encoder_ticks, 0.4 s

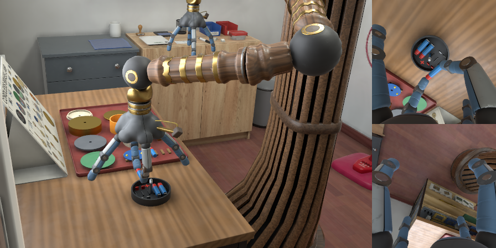R joints 105 105 -123 142 72 -58 -53, 297 -498 160, 0 0 -100, 0 100 0, 195, tips 0 -110 179, 109 0 179, 0 109 179, -109 0 179. L joints 85 77 -108 108 72 -78 -47, 535 518 79, 0 -1 -100, -27 96 0, 46, tips 0 32 179, 132 0 168, 0 -33 179, -132 0 168. Torso joints 422. Base. Camera 520 1506 681, -10 -90 -42, -100 9 4
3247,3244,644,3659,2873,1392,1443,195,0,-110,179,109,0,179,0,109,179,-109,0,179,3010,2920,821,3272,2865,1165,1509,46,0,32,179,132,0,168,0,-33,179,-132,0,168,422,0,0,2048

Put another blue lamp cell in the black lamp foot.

3247,3243,643,3659,2872,1392,1443,195,0,-110,179,109,0,179,0,109,179,-109,0,179,3010,2910,815,3248,2855,1175,1491,31,0,28,177,132,0,169,0,-27,177,-132,0,168,423,0,0,2048
